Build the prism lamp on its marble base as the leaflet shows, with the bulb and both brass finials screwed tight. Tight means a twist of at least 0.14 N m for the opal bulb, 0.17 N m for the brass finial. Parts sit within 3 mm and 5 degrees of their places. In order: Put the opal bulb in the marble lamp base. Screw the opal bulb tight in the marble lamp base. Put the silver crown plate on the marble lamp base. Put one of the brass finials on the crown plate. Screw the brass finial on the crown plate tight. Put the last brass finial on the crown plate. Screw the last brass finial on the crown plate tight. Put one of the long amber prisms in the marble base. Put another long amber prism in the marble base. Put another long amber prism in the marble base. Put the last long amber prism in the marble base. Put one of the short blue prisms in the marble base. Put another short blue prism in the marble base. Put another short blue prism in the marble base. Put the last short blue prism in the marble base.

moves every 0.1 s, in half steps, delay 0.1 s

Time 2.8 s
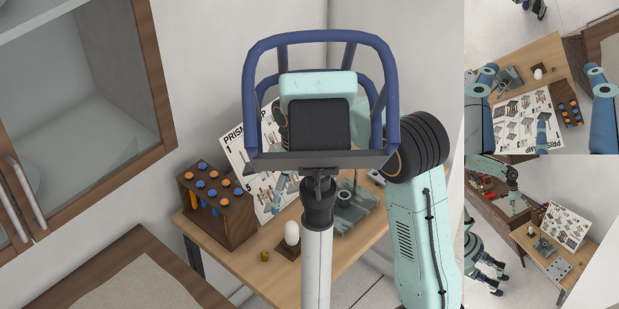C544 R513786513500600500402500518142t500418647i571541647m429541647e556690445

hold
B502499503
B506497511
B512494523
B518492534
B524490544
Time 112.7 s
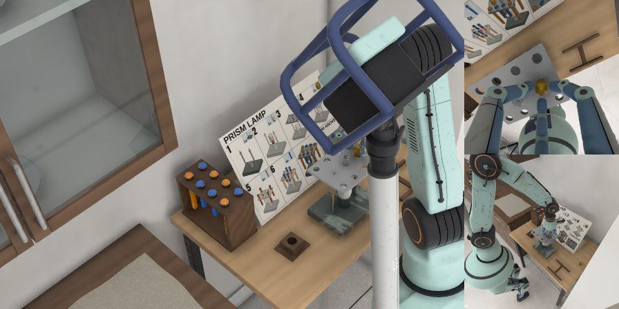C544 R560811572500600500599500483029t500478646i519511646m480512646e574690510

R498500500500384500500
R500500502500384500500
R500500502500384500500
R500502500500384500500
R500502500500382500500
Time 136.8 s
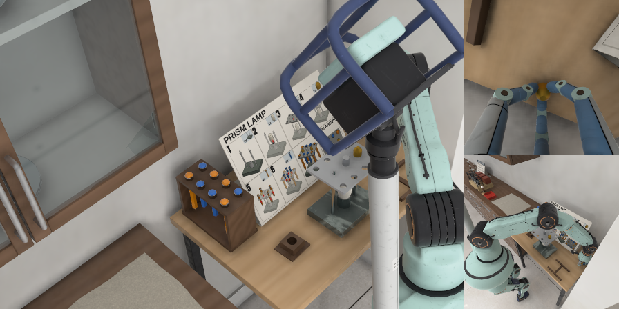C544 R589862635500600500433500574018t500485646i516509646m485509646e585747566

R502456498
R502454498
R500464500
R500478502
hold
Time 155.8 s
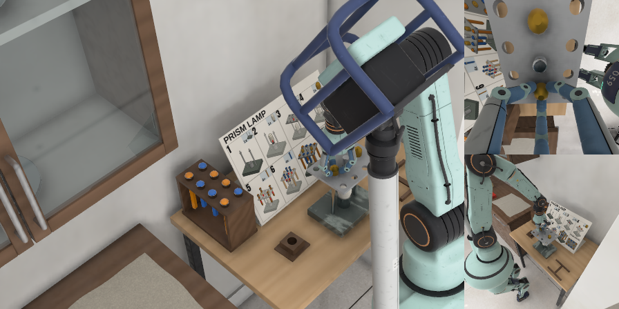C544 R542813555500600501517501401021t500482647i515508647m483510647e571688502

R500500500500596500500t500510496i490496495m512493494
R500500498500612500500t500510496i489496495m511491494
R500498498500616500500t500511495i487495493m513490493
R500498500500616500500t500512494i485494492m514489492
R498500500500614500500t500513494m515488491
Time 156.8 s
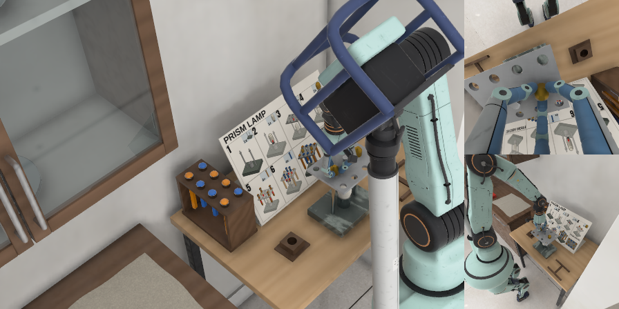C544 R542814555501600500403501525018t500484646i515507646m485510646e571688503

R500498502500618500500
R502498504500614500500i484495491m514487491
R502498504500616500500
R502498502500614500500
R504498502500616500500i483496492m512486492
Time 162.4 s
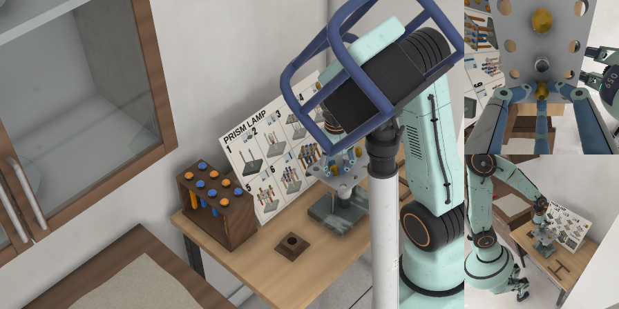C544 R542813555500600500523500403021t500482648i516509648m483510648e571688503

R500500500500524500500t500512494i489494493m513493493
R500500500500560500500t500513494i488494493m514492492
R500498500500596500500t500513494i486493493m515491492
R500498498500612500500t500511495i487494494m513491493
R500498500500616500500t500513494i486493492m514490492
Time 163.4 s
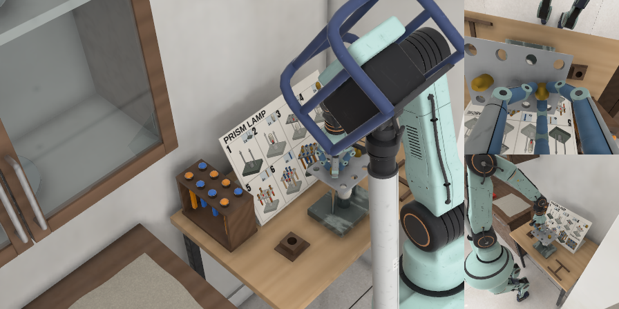C544 R542814555501600500408501462019t500484647i515508646m485510646e571688503

R500496502500616500500
R500498502500616500500
R500498502500616500500
R500498502500616502500
R502498502500616500500
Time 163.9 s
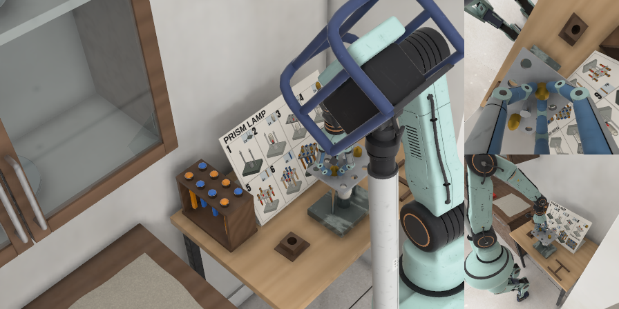C544 R542814555501600499431501572018t500483647i515508646m485509646e571688503

R502496500500616500500
R502498500500614500500i482494490m512487491
R502498500500616502500i481497491m510483491
R502496500500616502500
R504496500500618500500
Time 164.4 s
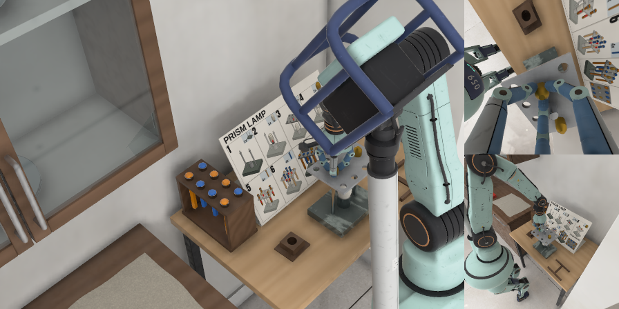C544 R542814555500600499531501595018t500484646i516506646m486511646e571688503

R504496500500616500500
R504496500500616500500t500513494i482497491
R504496498500606500500
R504496498500566500500
R504496498500526500500
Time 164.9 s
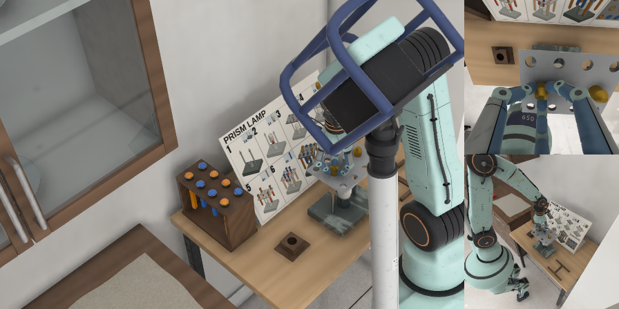C544 R542814555499600500596501528018t500483647i515507646m485510647e571688503

hold
R502496496i483498491m514486490
Rt500510495i488497494m511490493
R504494496500494498500t500503499i496499498m504496498
R504494496500488498500t500499500i501500500m499500500
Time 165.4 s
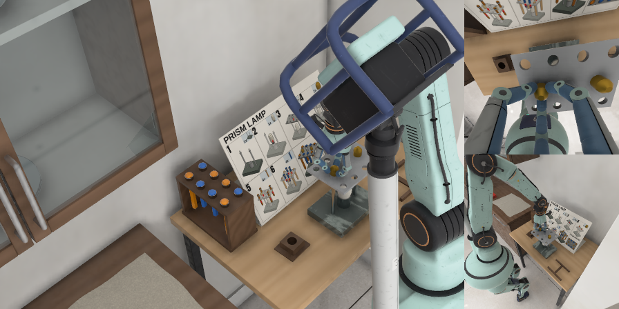C544 R542814556499600500600501508018t500483647i514507646m484509647e571688503

R502490496500474500500t500497500i503502500m497502500
R502486496500456500500t500496500i504502500m496503500
R500488498500430500500t500495499i504503500m496503500
R498494502500404500500t500497499m498501500
R500498502500392500500
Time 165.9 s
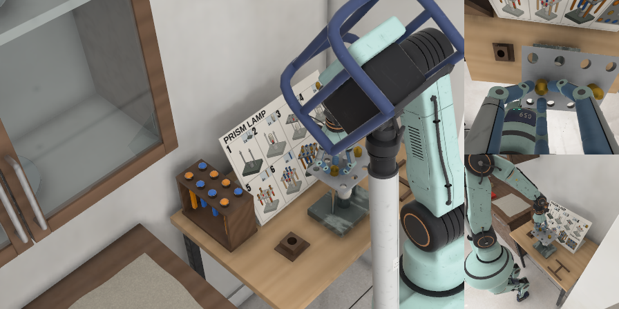C544 R542812555500600500594500533027t500478647i518509646m481511647e572687501

R500498500500392500500
R500498500500392500500
R500500502500390500500
R502500502500392500500
R500500500500390500500
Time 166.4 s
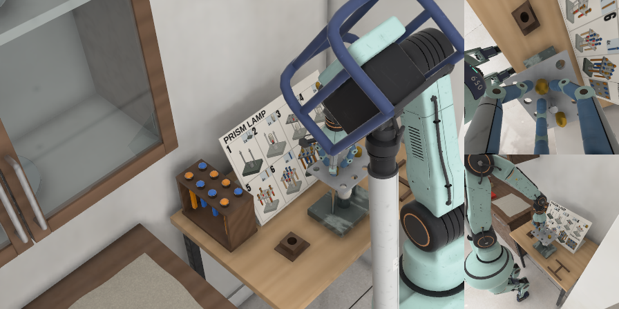C544 R542811555500600500524500597032t500476646i521511647m479512647e572687501

R500500500500390500500
R500502500500392500500
R500500500500392500500
R500500500500392498500
R500500500500394498500
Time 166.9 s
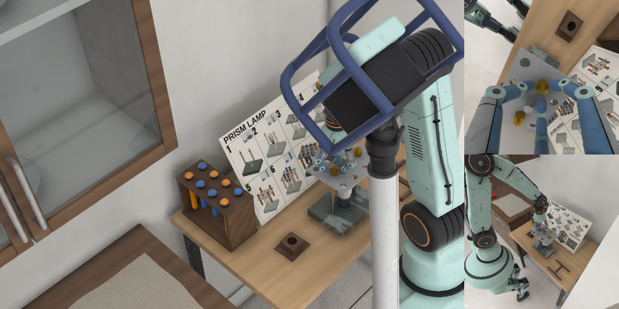C544 R542811555500600500429500570032t500476646i521511647m479512647e572687501

R500500500500390500500
R500500500500392500500
R500500500500392500500
R500500500500392500500
R500500500500392500500
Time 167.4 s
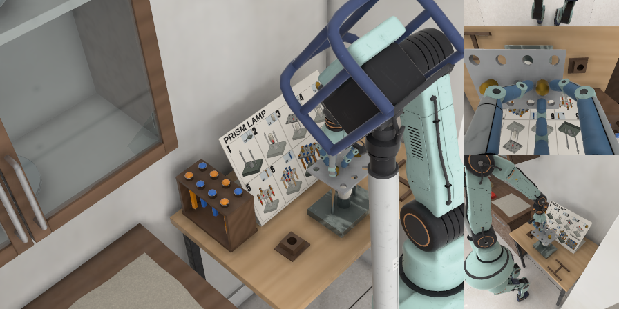C544 R542811555500600500406500467032t500476646i521511647m479512647e572687501

R500500498500392500500
R500500498500390500500
R500500500500390500500
R500504502500398500500
R500508500500422500500
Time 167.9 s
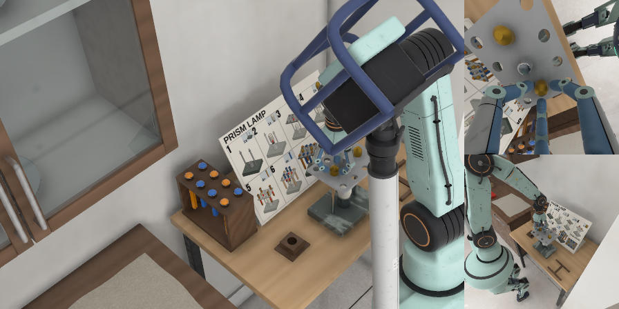C544 R542811555500600500479500402032t500476646i521511647m479512647e572687501

R502512500502450500500
R500510500502470500500
R500506500500482500500
hold
hold
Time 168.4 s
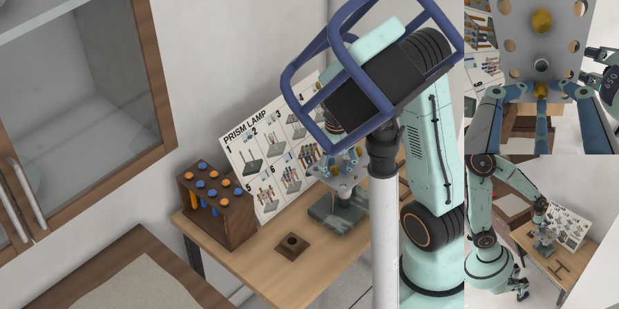C544 R542813555500600501525500403032t500476646i521511647m479512647e571688502

hold
Rt500504501i495498500m505497500
hold
R500500500500502500500t500505500i495498500m505497500
R498500500500504500500t500506500i495497500m501499500
R500500500500506500500t500506500i495497500m501500499
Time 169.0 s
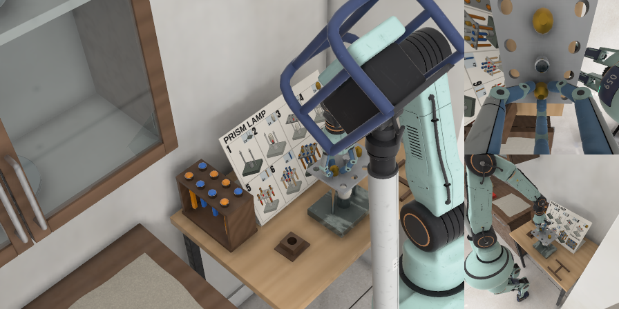C544 R542813555500600501525500403024t500480647i517510647m482510648e571688502

R500500500500506500500t500503499i497498499m505497498
R500502498500512500500t500506496i492495495m511494495
R500502498500522500500t500509495i488493493m515491493
R500500500500558500500i488494493m513492493
R500498500500594500500m512492494
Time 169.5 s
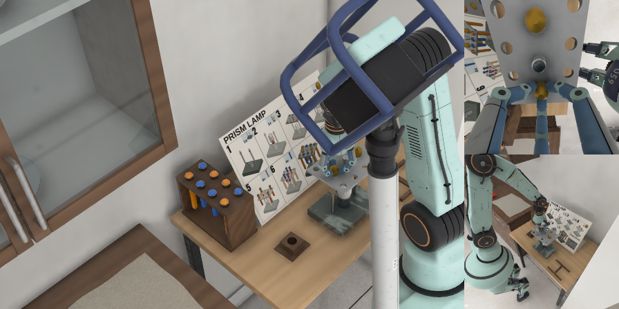C544 R542814555500600501514501401020t500482647i515508647m484509647e571688503

R500498500500612500500t500510495i487495493m513492493
R500498500500614500500t500511495i485494492m514491492
R500498500500616500500t500512494i483493491m516489491
R500498500500616500500t500513494i483492490
R500498500500616500500
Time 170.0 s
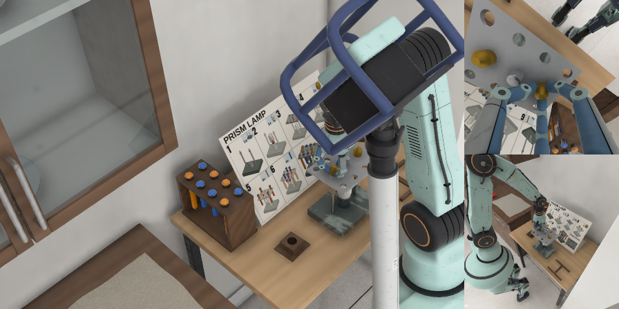C544 R542814555500600501424501435019t500483646i515508647m485510647e571688503

R500498500498616500500t500512494
R500498500498614500500
R502498500500616500500
R502498500500614500500
R502498502500614500500i482493490
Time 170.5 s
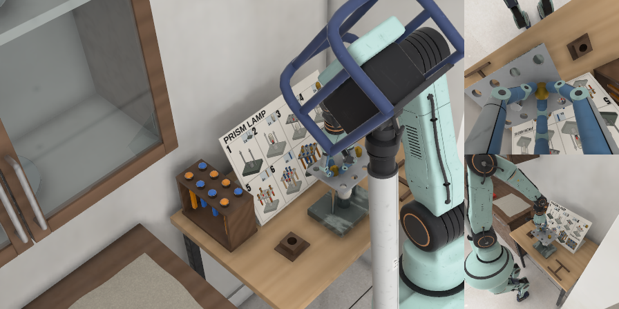C544 R542814555501600500407501537019t500483646i515508646m485510647e571688503

R502498502500616500500
R502498500500616500500
R502498500500614500500
R502498500500614500500m513486491
R502498500500618502500i480495490m511484491
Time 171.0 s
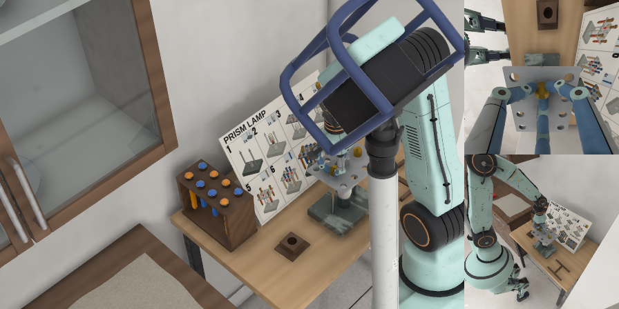C544 R542814555501600499488501599018t500483646i516507646m488512647e571688503

R502498500500618502500
R502498500500616500500
R502496498500616500500
R502496498500616500500
R502496498500608500500
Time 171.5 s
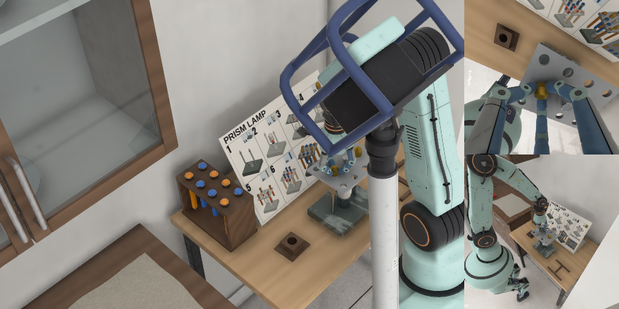C544 R542814555500600500576500565018t500483646i515507646m485509647e571688503

R502496498502568500500i482495490m515487490
R502496498502526500500
hold
hold
R502496498500494500500t500509496i486496493m512490493
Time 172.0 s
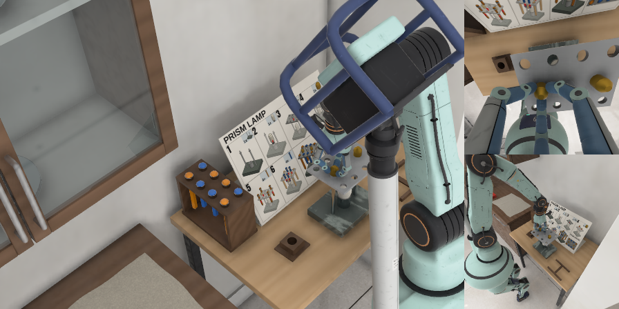C544 R542814555500600500600500508018t500482646i514508646m485509647e571688503

R502494498500488500500t500503499i495499498m504497498
R502488498500474500500t500499500i501501500m499501500
R500486498500456500500t500497500i503502500m498502500
R500488498500430500500t500496499i504502499m496503499
R500492498500408500500t500495500i506503500m495503500
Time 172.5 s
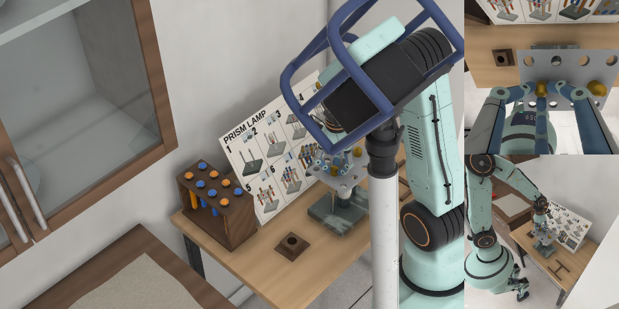C544 R542812555499600500596501527022t500480647i516509647m483510647e572687502

R500496500500398500500t500497500i504502500m497502500
R500498500500396500500
R500500500500396500500
R500500502500398500500
R500500502500396500500
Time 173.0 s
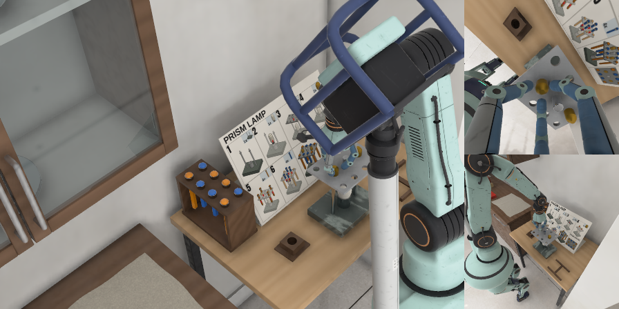C544 R542811555499600500537500593032t500476646i521512646m479512647e572687501

R500500500500394500500
R500502500500394498500
R500506500500400498500
R500510500500424500500
R500512500500452500500
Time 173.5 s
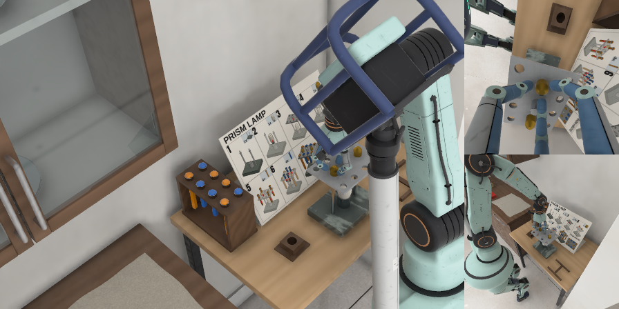C544 R542811555500600500444500583032t500476646i521512646m479512647e572687502

R500510500500470500500
R500506498500482500500
hold
hold
R500500500500500500500
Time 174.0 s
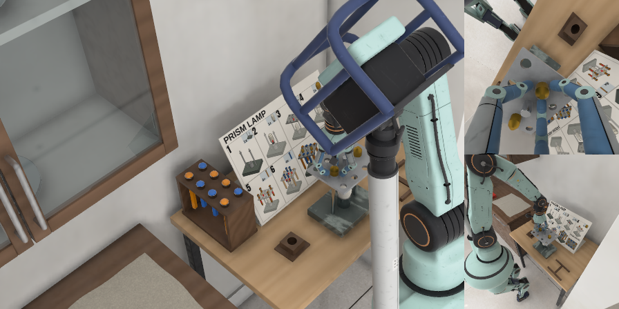C544 R542814555500600500424500565032t500476646i521512646m479512647e571688503

hold
Rt500504500i496498500m505497499
hold
R500500502500502500500t500504500i496498500m505497500
Rt500504500i496498500m504498500
R500498500500504500500t500504500i498499500m499500500
R500498500500506500500t500500501m501499499
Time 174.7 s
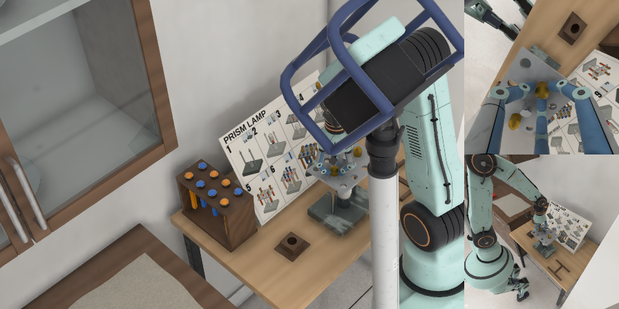C544 R542814555500600500424500565024t500480646i518510647m483510647e571688503

R500500500500506500500t500504498i493496496m508495496
R498500500500510500500t500509495i487493493m514492493
R498500500500522500500m513493494
R500498500500558500500
R500498500500594500500
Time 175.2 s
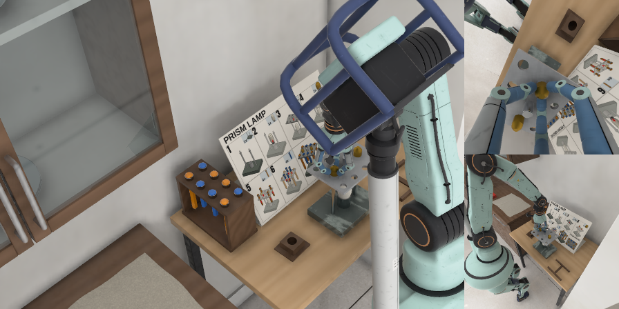C544 R542814555500600500432501573020t500482646i516509646m485509646e571688503

R500498500500610500500t500509496i487494493m513492493
R500498500500614500500t500510495i485494492m514491492
R500500500500616502500t500511494i482495491m513487491
R500500500500616502500m514487491
R500498500500616500500
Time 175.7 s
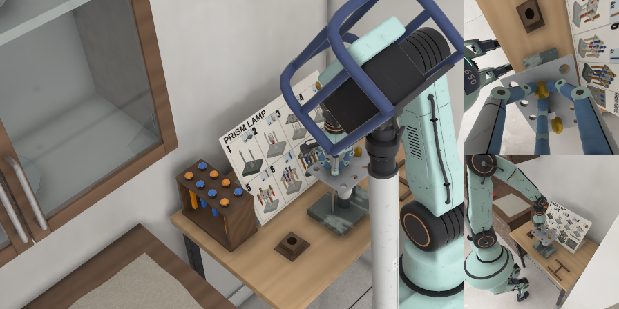C544 R542814555500600500523500597019t500482646i516508646m486510646e571688503

R500498500500614500500i483494492
R500498500500602500500
R500498498500588500500
R500498498500572500500
R500498498500556500500
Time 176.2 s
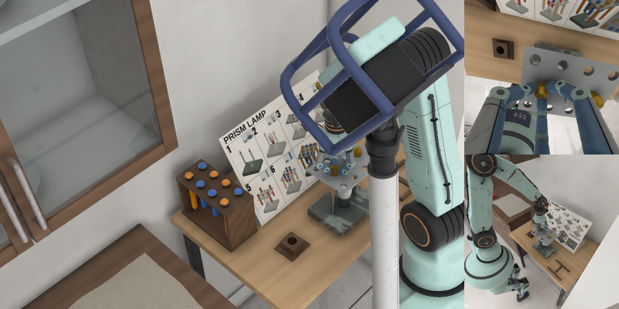C544 R542814555500600500594500535019t500482645i516508646m485509646e571688503

R500498500500534500500
hold
Ri483496492m514487490
hold
hold
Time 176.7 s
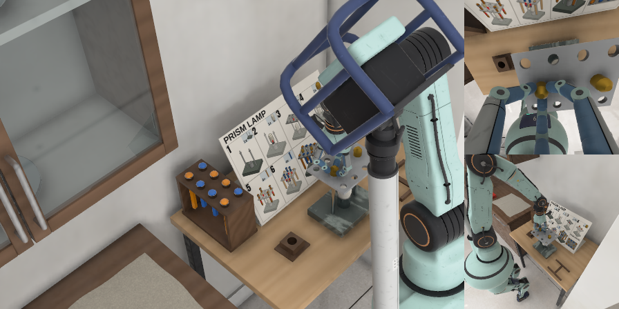C544 R542814555500600500600500508019t500482645i516508646m485510646e571688503

hold
hold
hold
hold
R500496498500496500500t500506498i492498497m507493496
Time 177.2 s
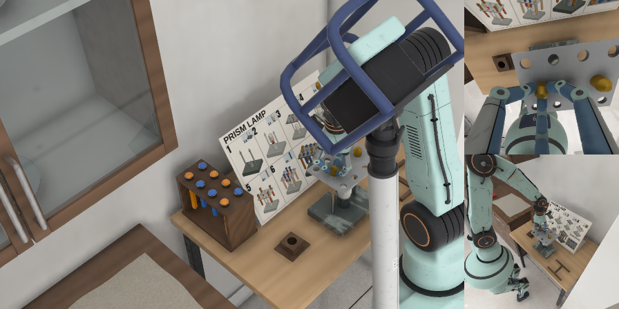C544 R542814555500600500600500509019t500482645i515508646m485509646e571688503

R500496498500486500500t500499500i500499500m501500500
R500496500500456500500t500498500i502501500m498501500
R500496500500422500500t500496500i503502500m497502500
R500500500500406500500i502501499
R500504500500410500500t500499500
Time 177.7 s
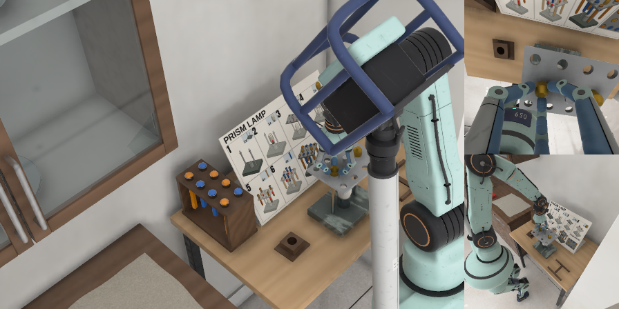C544 R542813555500600500587500549026t500479646i518510646m482511647e571688502

R500506500500438500500t500499500i502501500m498501500
R500506500500470500500m498501500
Rt500499501i502501501
R500500500500498500500t500499501
Rm499500500
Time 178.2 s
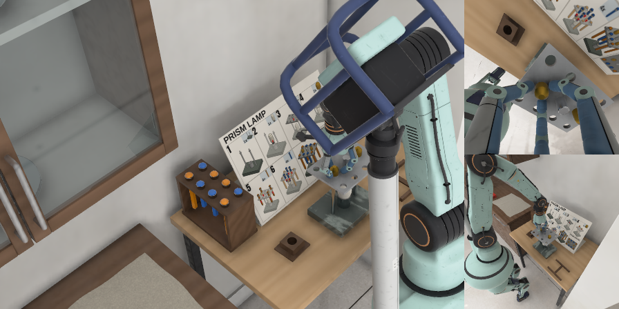C544 R542814555500600500562500579031t500477647i520511647m480512647e571688503

R500500500t500499500i500501500
hold
hold
R500502500
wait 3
Rt500505500i496497500m505497500
hold
Rt500505500i496497500m505497500
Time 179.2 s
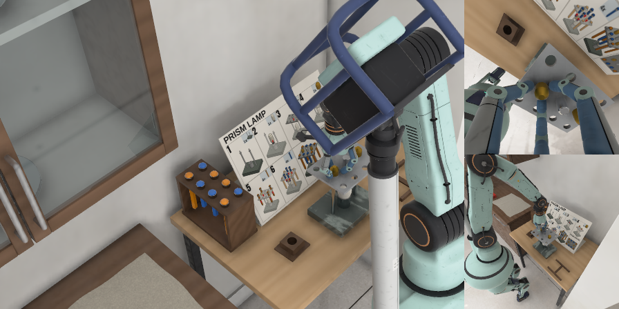C544 R542814555500600500562500578027t500478647i519511647m481511647e571688503

Rt500505500i495497500m505497500
Rt500503500i498499500m505497500
Rt500504498i494497497m506497497
Rt500510495i486492492m513492492
Rt500515492i481489488m519489487
Rt500512494i485492491m515491491
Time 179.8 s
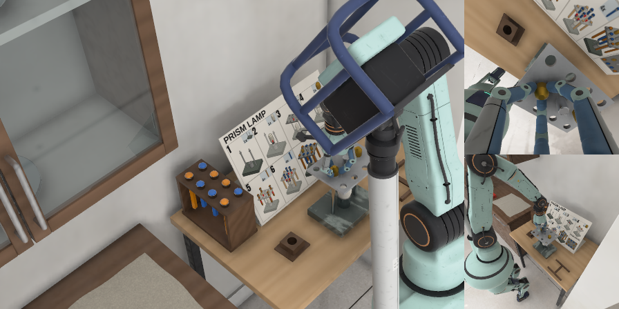C544 R542814555500600500562500578019t500482646i515508646m485509647e571688503

R500500500500502500500
R500500500500508500500t500511495
R500500500500514500500i485493492
R500500500500526500500
R500500500500540500500
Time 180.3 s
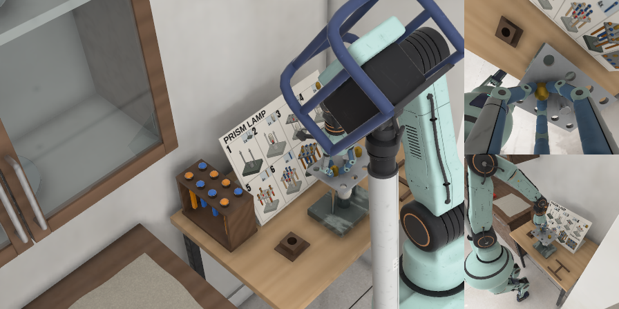C544 R542814555500600500568500573018t500483646i516507646m486509646e571688504

R500500500500548500500t500512494i482493491m516488490
R500500500500552500500t500514493i480493489m517486488
R500498500500552500500t500516492i477493488m519485487
R500498500500552500500m518484487
R500498500500552500500
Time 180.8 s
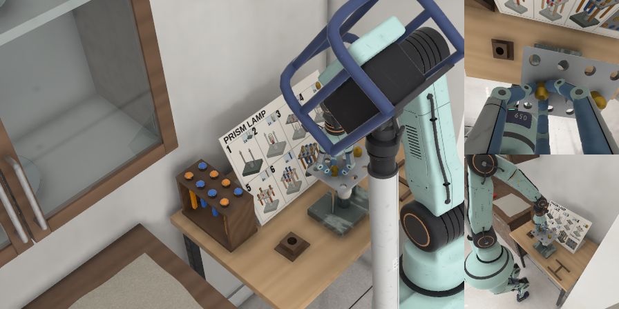C544 R542814555500600500591500540018t500483646i517506646m487511646e571688504

R500498502500552500500i476495487m516482487
R500498502502542500500
hold
R500498502500506500500i476495488m514480487
hold
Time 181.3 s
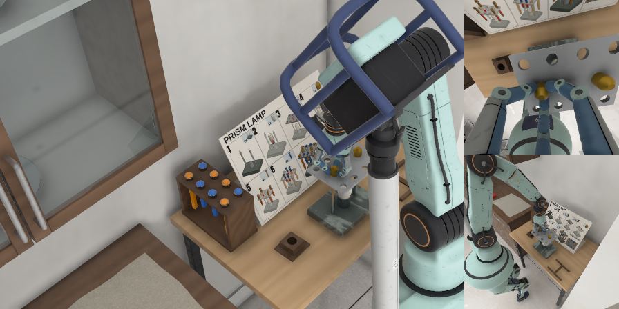C544 R542815555500600500600500504018t500483646i516506646m489512646e571688503

Ri476496488m514478487
R500498500500498500500t500508497i488497495m509491495
R500496500500494500500t500501500i500499500m501500500
R500492500500484500500t500498500i502500500m498501500
R500484500500468500500t500496499i503502499m496502499
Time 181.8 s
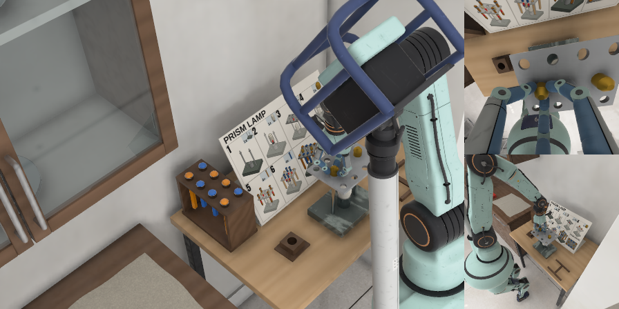C544 R542814555500600500600500507020t500482647i517507647m488513647e571688503

R500482500500442500500t500496499i503502499
R500488500500412500500
R500496502500396500500i502502501m496500501
R500500502500388500500i501502501m496499501
R500508500500402500500t500499501i501502501m496498501
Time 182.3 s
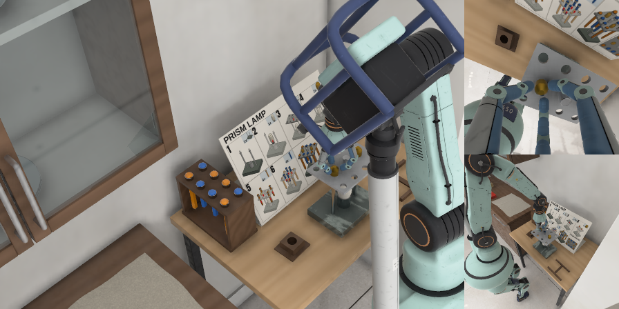C544 R542811555500600500570500571029t500477646i520510646m483514646e572687501

R500516500500434500500i500502500
R500516500500462500500m498499500
R500510500500478500500i500501500
R500504500500488500500
hold
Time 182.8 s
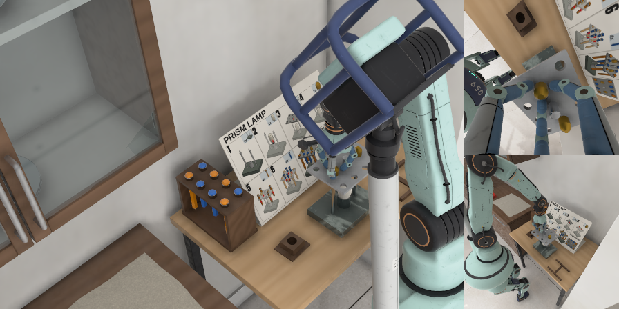C544 R542814555500600500529500596031t500476647i520512646m480512646e571688503

hold
R500500500500500500500t500506500i496498500m504497500
hold
Rt500506500i496498500
Rt500501499i496498500m504498500
Rt500500499i496498500m504498500
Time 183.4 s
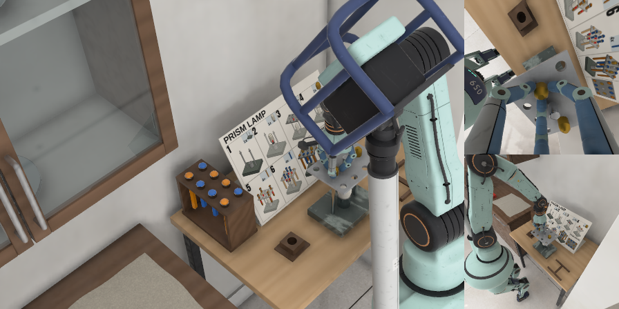C544 R542814555500600500528500596024t500480647i517510647m483510646e571688503

Ri500499500m502499500
Rt500510496i491495495m508495495
Rt500518492i482490489m517490489
Ri482490489m517490489
R500500500500502500500m516490490
R500500500500504500500t500515493
